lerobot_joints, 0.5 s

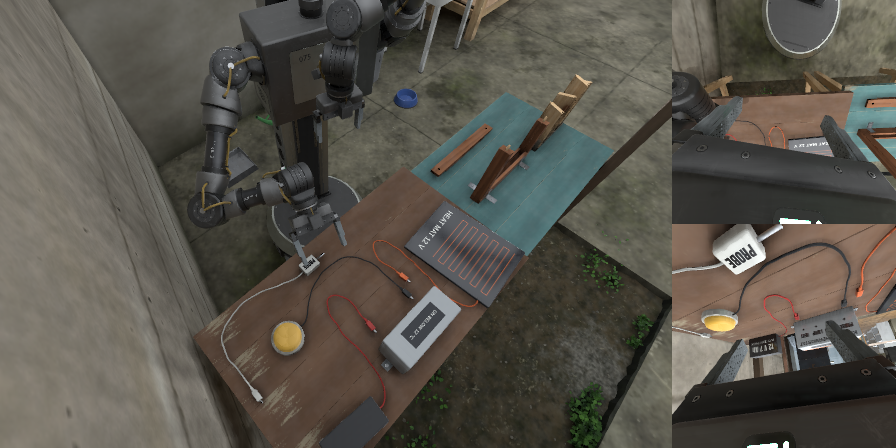R joints 45 35 -68 129 68 -103 2, 555 -223 134, 71 1 -70, -4 100 -2, 110. L joints 141 -7 -102 117 -48 36 -137, 312 -52 293, 0 0 -100, 0 100 0, 110. Torso joints 705. Base. Camera 938 -400 964, -46 25 -85, 47 88 1
{"right_j1.pos": 44.6, "right_j2.pos": 35.1, "right_j3.pos": -68.0, "right_j4.pos": 129.0, "right_j5.pos": 67.6, "right_j6.pos": -102.6, "right_j7.pos": 2.5, "right_grip.pos": 100, "left_j1.pos": 140.5, "left_j2.pos": -7.1, "left_j3.pos": -101.6, "left_j4.pos": 117.1, "left_j5.pos": -47.8, "left_j6.pos": 35.6, "left_j7.pos": -137.1, "left_grip.pos": 100, "t1.pos": 704.9, "forward.pos": 0.0, "left.pos": 0.0, "turn_left.pos": 0.0}

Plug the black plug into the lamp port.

{"right_j1.pos": 44.4, "right_j2.pos": 35.3, "right_j3.pos": -67.7, "right_j4.pos": 129.2, "right_j5.pos": 68.0, "right_j6.pos": -102.6, "right_j7.pos": 2.0, "right_grip.pos": 100, "left_j1.pos": 140.5, "left_j2.pos": -7.3, "left_j3.pos": -101.6, "left_j4.pos": 116.9, "left_j5.pos": -47.9, "left_j6.pos": 35.6, "left_j7.pos": -137.1, "left_grip.pos": 100, "t1.pos": 704.9, "forward.pos": 0.0, "left.pos": 0.0, "turn_left.pos": 9.4}
